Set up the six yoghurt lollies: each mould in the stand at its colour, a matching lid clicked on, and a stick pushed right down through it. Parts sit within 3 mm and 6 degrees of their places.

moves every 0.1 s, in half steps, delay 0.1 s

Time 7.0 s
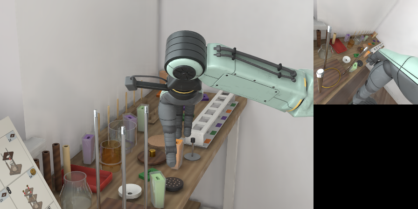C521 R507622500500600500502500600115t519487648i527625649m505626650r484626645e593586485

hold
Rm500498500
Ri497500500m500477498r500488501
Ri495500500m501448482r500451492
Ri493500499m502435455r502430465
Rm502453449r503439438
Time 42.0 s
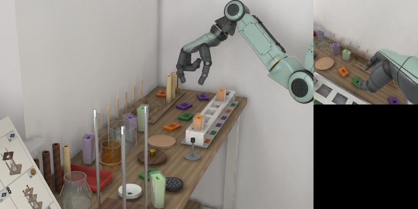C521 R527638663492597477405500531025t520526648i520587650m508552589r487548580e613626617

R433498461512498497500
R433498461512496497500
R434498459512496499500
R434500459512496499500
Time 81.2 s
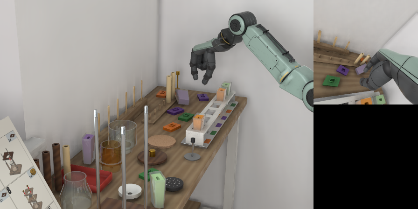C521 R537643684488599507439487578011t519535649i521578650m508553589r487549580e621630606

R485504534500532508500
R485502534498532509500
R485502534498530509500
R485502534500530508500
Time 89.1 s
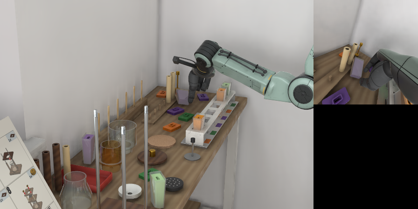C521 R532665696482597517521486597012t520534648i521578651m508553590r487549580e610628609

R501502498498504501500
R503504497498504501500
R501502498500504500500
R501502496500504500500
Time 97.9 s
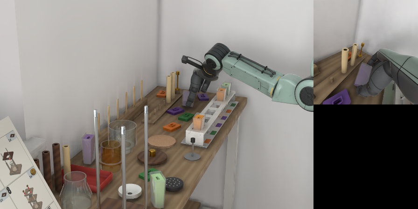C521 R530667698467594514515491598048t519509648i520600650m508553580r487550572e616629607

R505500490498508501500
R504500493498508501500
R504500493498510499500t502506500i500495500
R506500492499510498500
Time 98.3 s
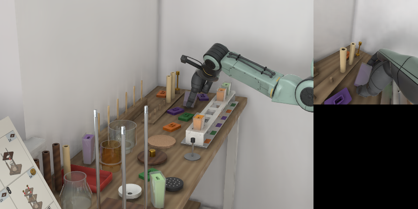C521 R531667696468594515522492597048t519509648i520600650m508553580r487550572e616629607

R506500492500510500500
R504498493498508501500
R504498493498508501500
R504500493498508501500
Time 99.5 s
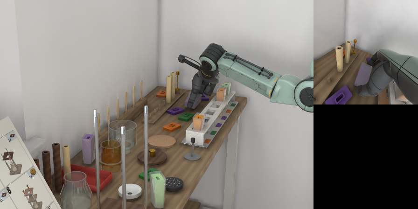C521 R533667693470594517534494594048t519509648i519600650m508553580r487550572e614629606

R500506500
R500504500
R500504500
R500504500
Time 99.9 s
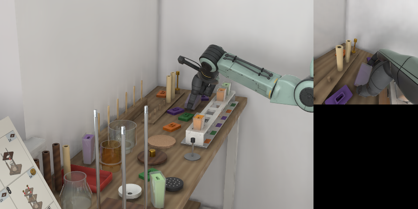C521 R533668693470594517534494594048t519509648i519600650m508553580r487550572e614629606

R500504500
R500504500
R500500500
hold
R500500500
hold
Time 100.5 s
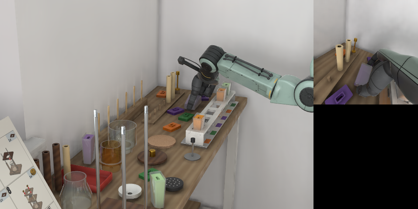C521 R533669693470594517534494594048t519509648i519600650m508553580r487550572e614629606

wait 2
Rt500505500i500496500
Rt500502500i500499500
Rt500499500i500501500
hold
Rt500499500i500501500
Rt500499500
Rt500497500i500503500
Rt500493500i500508500m500500503r500499502
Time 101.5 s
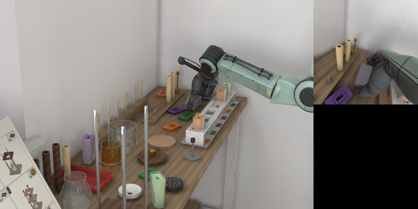C521 R533669693470594517534494594051t519507648i519602649m508553580r487550572e615629606

Rt500493500i500508500m500500506r500499505
Rt500496500i500504500m500500507r500499506
R500498500t500501500m500500506r500500505
R501494502t500503500i500499500r500500503
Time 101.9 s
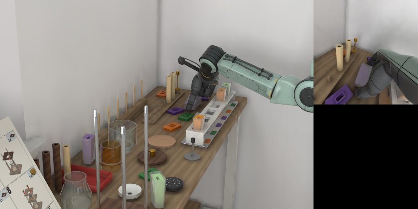C521 R533669693470594517534494594061t519501649i519610650m508553586r487548577e615629606

R503486503m500500502r500500502
R503476503
R501468502
R499464504
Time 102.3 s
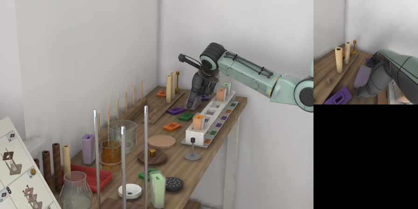C521 R533665694470594517534494594058t519504648i519609650m508553589r487548579e614629607

R499470504
R499480504500496500500
R501490504500490500500
R501496504502484499500
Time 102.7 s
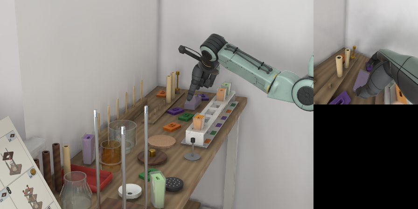C521 R533659695470594516533494594058t519504648i519609650m508553589r487548579e613628607

R501498502501478498500
R501496502499474498500
R501494504499470498500
R501496504501466498500
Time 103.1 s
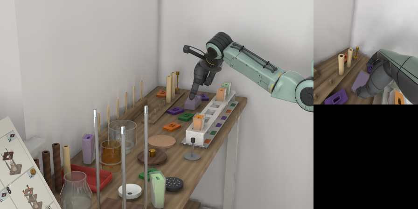C521 R533658695469594511514493599058t519504648i519609650m508553589r487548579e617629607

R501498504499466498500
R502498506499466498500
R500496506501466498500
R499496504499466498500
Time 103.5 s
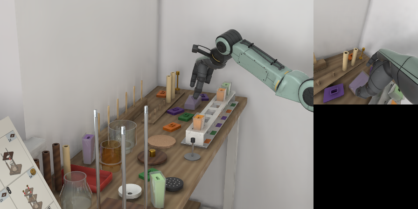C521 R533658696469595503487493599058t519504648i519609650m508553589r487548579e619629608

R499496504499466498500
R499498504499466498500
R499498504499466498500
R502498506499466498500
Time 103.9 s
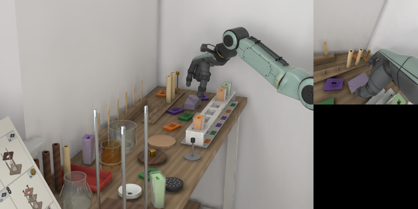C521 R533657696472596494461494592058t519504648i519609650m508553589r487548579e619629611

R502498506499466498500
R499498504499466498500
R499498504501466496500
R498496507501466496500
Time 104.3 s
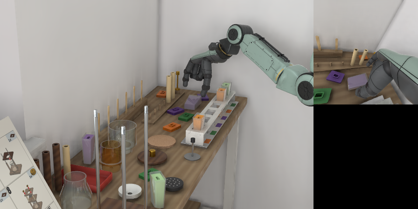C521 R534657697475596488441495580058t519504648i519609650m508553589r487548579e618628615

R497498505499466498500
R499498504499468498500
R500498506499468498500
R499498504499466496500
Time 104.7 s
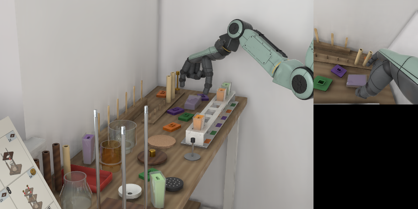C521 R533656698482597483422496562058t519504648i519609650m508553589r487548579e615625623

R499498504499468496500
R497500505499472498500
R499500502499476498500
R501498502499484498500
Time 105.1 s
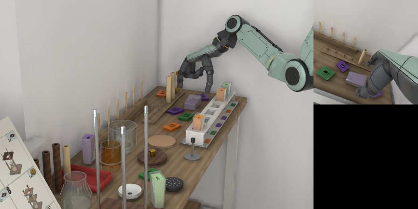C521 R533656699489597479408498539058t519504648i519609650m508553589r487548579e611621632

R501498502500490500500
hold
hold
hold
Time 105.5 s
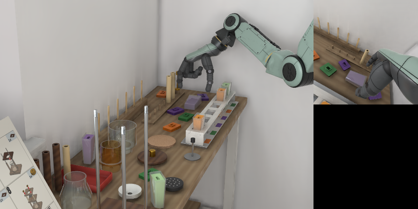C521 R534656699491597478406498533058t519504648i519609650m508553589r487548579e611620634

R500504500499500498500t500504500i500495500
R500508500t500508500i500491500
R499510502t500511500i500489500
R499510502t500511500i500494500
R501510502t500504500i500494500
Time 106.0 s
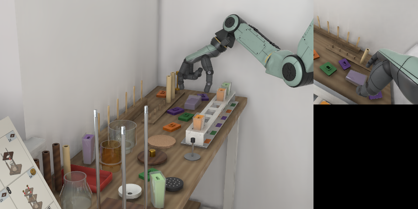C521 R533658699492597478405499533044t519512649i519599650m508553589r487548579e610620634

R501510502498498501500t500504500i500496500
R501510502t500499500i500499500
R501510502t500504500i501495500m500500498r500500498
R500510500t500501500i500499500m500500501r500500501
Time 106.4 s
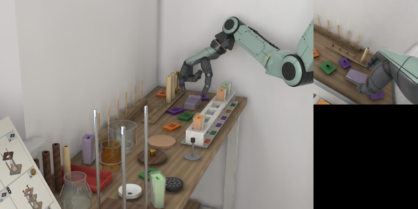C521 R533660699492597477405499532038t519516649i519595650m508553589r487548579e610620634

R500510500499500498500i500498500m500500501r500500501
R500510500t500501500i500501500
R501510502
R501510502
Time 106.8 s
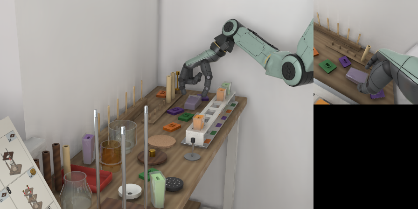C521 R534662700493597477405500532036t519518649i519593650m508552590r487548580e610620634

R500510500
R500510500
R500512500
R500512500
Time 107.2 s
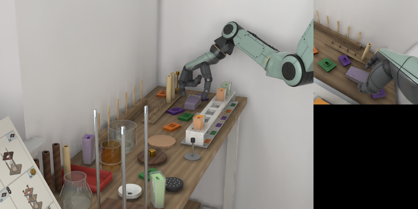C521 R534665700493597477405500532035t519519649i520594650m508553590r487549580e610620634

R502510499
R502510499
R500510500
R500510500
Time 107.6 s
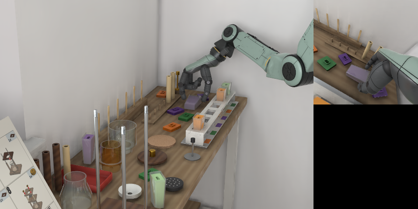C521 R534667700493597477405500532035t519519649i520594650m508553590r487549580e610620634

R500510500
R500508500
R500504500
hold
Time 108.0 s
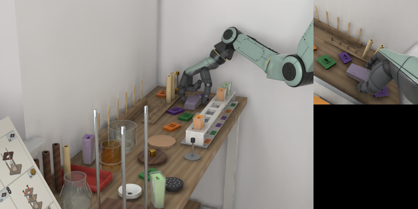C521 R534669700493597477405500532035t519519649i520594650m508553590r487549580e611620634

hold
Rt500503500i500497500
Rt500505500i500496500
Ri500496500
Rt500504500i500496500
Rt500504500i500496500
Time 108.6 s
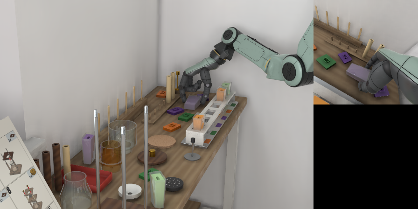C521 R534669700493597477405500532030t519523649i520590650m508553590r487549580e610620634

Ri500496500
Rt500504500i500496500
Rt500501500i500499500
Rt500505499i500496499m500500498r500500498
Rt501506499i501495499m500499496r500500496
Rt501507499i501494499
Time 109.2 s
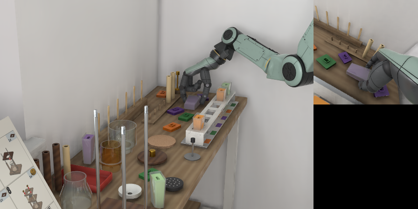C521 R534669700493597477405500532026t519525649i520588650m508553589r487549580e610620634

Rm500500496r500500496
Rm500500496r500500497
Rm500500496r500500497
Rm500500496r500500497
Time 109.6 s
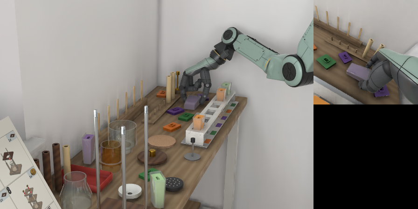C521 R534669700493597477405500532025t519526649i520587650m508552584r487549575e610620634

hold
Rm500501497r500501497
R499494498504500499500
R499486496508498498500
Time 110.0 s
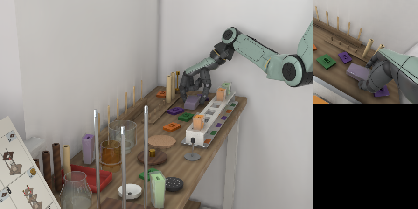C521 R534669700493597477405500532025t519526649i520587650m508553579r487549571e611620633

R498474492510498497500m500501499r500502499
R497464490514498498500
R497462488516496497500
R496466487515496496500
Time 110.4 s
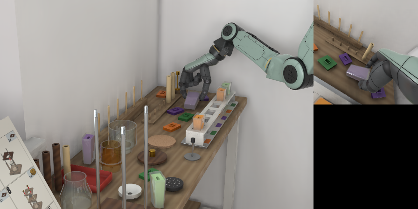C521 R533664699494599485405499531025t520526649i520587650m508554578r487551569e611622631

R496474487513498496500
R497482490512498497500
R498486492512498497500
R499488490513496496500
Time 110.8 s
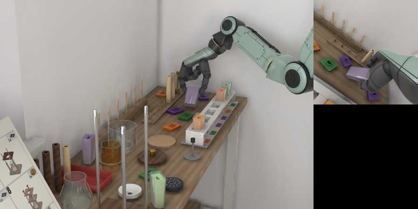C521 R533658696498600497404499528025t520527649i520587650m508554578r487551569e611624626

R498486486517496495500
R496484485519496494500
R496484485517496495500
R495482483517496495500
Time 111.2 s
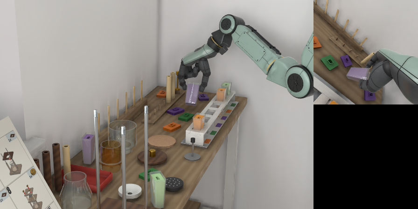C521 R532655694501599510403498525024t520527649i520586650m508554578r487551569e612625621

R497482482517496495500
R496484480517496495500
R494484481517496495500
R497484482519496494500
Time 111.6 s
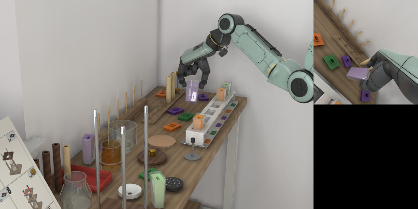C521 R532651691504597522403499523024t520527649i520586650m508554578r487551569e613627617

R497484482519496494500
R494484481517496495500
R497486482515498496500
R499488488512498497500
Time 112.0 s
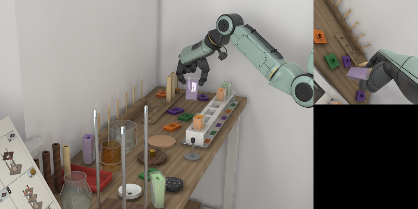C521 R531648687507593536402499520024t520527649i520586650m508554578r487551569e614628612

R498492492508498498500
hold
hold
hold
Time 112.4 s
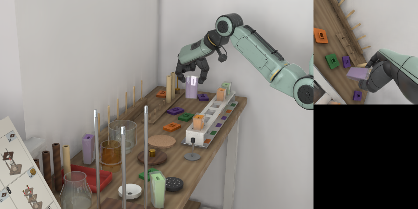C521 R531646686508590542402500518024t520527649i520586650m508554578r487551569e615628609

R503498495501496502500
R505494490502490501500
R508488483505486503500
R508482477505480503500
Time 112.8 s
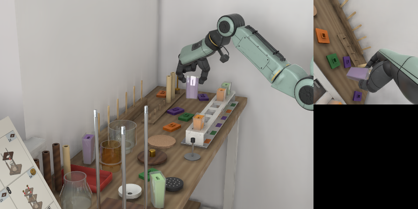C521 R531645684505590544401499513024t520527649i520586650m508554578r487551569e617629608

R509482474505476503500
R509482473506476505500
R508484471506476505500
R510484470505476503500
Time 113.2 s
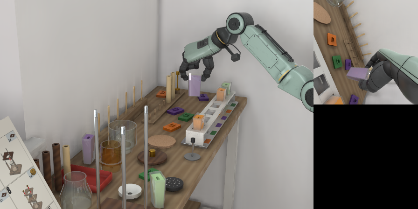C521 R532641679495588548400496498024t520527649i520586650m508554578r487551569e621630605

R512484469505476503500
R512488469505476503500
R509490474505478503500
R508492479505482503500
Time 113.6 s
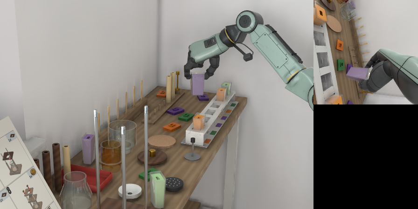C521 R534638673484585550403494479024t520527649i520586649m508554578r487551569e625631602

R509494481505480503500
R509496481505478503500
R511496480505478503500
R513498480505476503500
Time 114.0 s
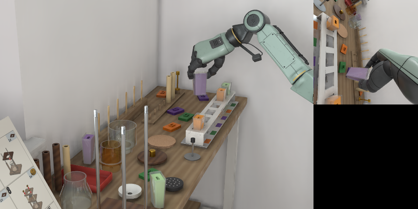C521 R536636668473582550407493463024t520527649i520586649m508554578r487551569e628631600

R512498478506474505500
R512498478506474505500
R512500478505476503500
R512500476505476503500
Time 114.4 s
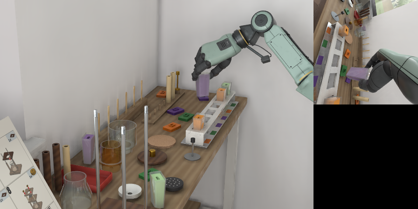C521 R539636662460579547418492443024t520527649i520586649m508554578r487551569e631631597

R514500475507474502500
R514500475507474502500
R512500478506476505500
R512500478506476505500
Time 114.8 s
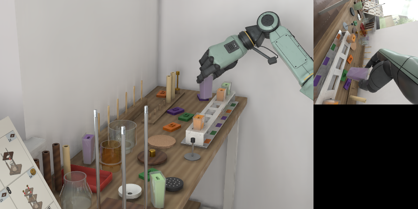C521 R541635657449575542431493428024t520527649i520586649m508554578r487551569e632632595

R512502476505474503500
R512500478505474503500
R511500480505478503500
R510500483505480503500
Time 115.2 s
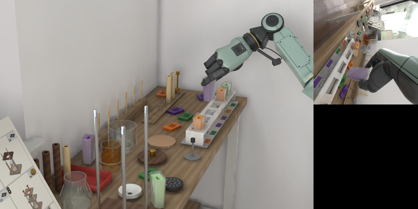C521 R544635651439571535446495416024t520527649i520586649m508554578r487551569e633632595

R507500490504482501500
R505502494504484501500
R504506493502490501500
R504510491500496500500
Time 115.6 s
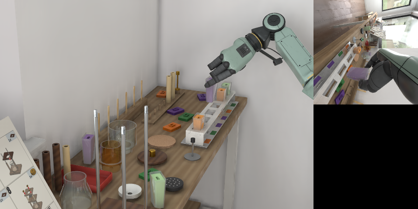C521 R545636649434569529458498409024t520527649i520586649m508554578r487551569e632632595

R504518491
R503524495
R501524498
R500520500
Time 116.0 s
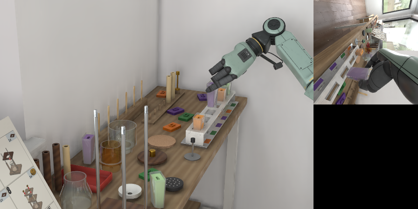C521 R546640647433569528459497409024t520527649i520586649m508554578r487551569e634632593

R500512500
hold
hold
hold
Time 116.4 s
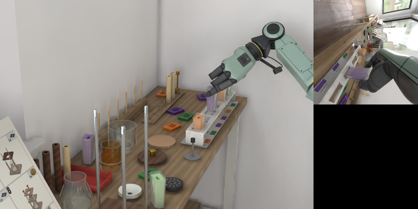C521 R545642647433569528458497409024t520527649i520586649m508554578r487551569e634632592

R500502500
R500506500
R498508501
R498510501
R498510501
